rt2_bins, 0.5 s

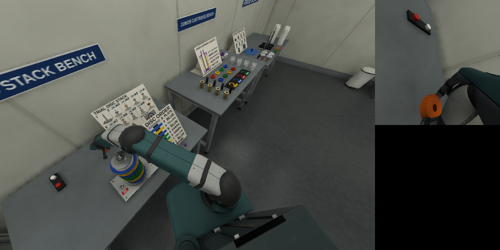R 581 543 82, 33 -11 -94, 33 94 1, 25, tips 16 17 124, 15 71 125, 7 44 65. Base. Camera 10 147 850, 58 -21 -79, -34 -94 0

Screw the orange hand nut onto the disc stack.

0 125 126 134 128 128 128 227 128 128 128 128 128 128 128 128 127 128 128 128
